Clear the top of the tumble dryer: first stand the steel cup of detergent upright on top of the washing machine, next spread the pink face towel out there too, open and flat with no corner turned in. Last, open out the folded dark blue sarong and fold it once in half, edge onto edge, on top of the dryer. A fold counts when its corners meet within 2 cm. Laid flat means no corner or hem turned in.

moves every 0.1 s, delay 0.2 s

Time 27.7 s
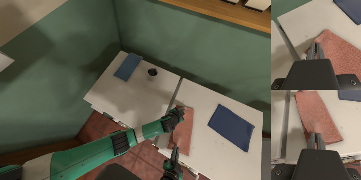C569 R562654220550562560577500436004e497616133 L582654276568562539550501413004e483608233

R507455518512488489500 L476456512506491485500
R508455518513489488500 L476457516507490486500
R507456518513490489500 L475457520507489487500
R505459520513491489500 L474459522506489487500
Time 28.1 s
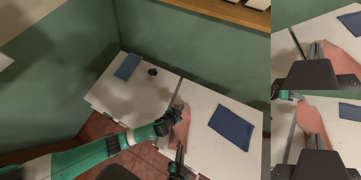C569 R565639226547547574585498447004e488616142 L575639279573547550557497418004e474616229

R506460523513491489500 L473460523506488488500
R505462527514491490500 L471462524506488488500
R506463530514490491500 L470463525506488489500
R506465533513490491500 L469465526506489490500
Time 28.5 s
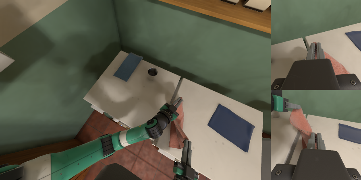C569 R567625233543528586590494457004e488619149 L565625287571532563567494426004e467620228

R506466535512490491500 L469466526506489490500
R506465536511491492500 L469466526505490491500
R506466537509491494500 L469467527505491492500
R504469538507492495500 L469469527504492493500
